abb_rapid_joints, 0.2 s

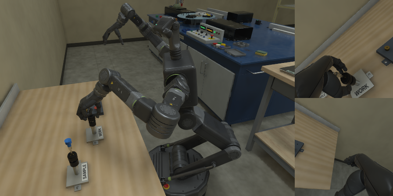R joints 133 51 -74 105 -88 104 -126, 450 -221 1154, 0 0 -100, 100 0 0, 96, tips 15 -12 123, 21 106 124, 4 106 125, -13 107 122, -28 104 102. L joints 141 77 -112 123 76 -82 60, 456 351 975, 1 -1 -100, -97 -26 0, 39, tips 15 -20 124, 24 -74 125, 6 -74 125, -10 -40 66, -21 -39 59. Torso joints 181. Camera 147 1084 1525, 6 -85 -52, -100 -6 -1
T_ROB_R: MoveAbsJ [133.1,50.7,-73.7,105.3,-88.4,103.8,-125.6], vmax, fine, tool0;
T_ROB_R: g_MoveTo 96.0;
T_ROB_R: Set_thumb [14.9,-12.0,123.1];
T_ROB_R: Set_index [21.1,105.7,124.2];
T_ROB_R: Set_middle [3.9,106.2,125.3];
T_ROB_R: Set_ring [-12.5,106.7,121.6];
T_ROB_R: Set_little [-28.2,104.4,102.2];
T_ROB_L: MoveAbsJ [141.5,77.2,-112.0,123.2,75.9,-81.8,60.2], vmax, fine, tool0;
T_ROB_L: g_MoveTo 39.1;
T_ROB_L: Set_thumb [15.1,-19.8,124.3];
T_ROB_L: Set_index [24.0,-73.9,125.3];
T_ROB_L: Set_middle [6.0,-74.0,125.0];
T_ROB_L: Set_ring [-9.9,-39.9,66.4];
T_ROB_L: Set_little [-21.4,-38.8,59.1];
Set_torso [180.5];

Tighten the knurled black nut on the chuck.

T_ROB_R: MoveAbsJ [133.2,50.7,-73.7,105.2,-88.4,103.9,-125.6], vmax, fine, tool0;
T_ROB_L: MoveAbsJ [142.8,66.8,-116.0,122.1,74.1,-96.2,92.4], vmax, fine, tool0;
T_ROB_L: g_MoveTo 38.8;
T_ROB_L: Set_thumb [14.9,-19.9,124.3];
T_ROB_L: Set_middle [6.0,-73.4,124.9];
T_ROB_L: Set_little [-21.3,-38.9,59.1];
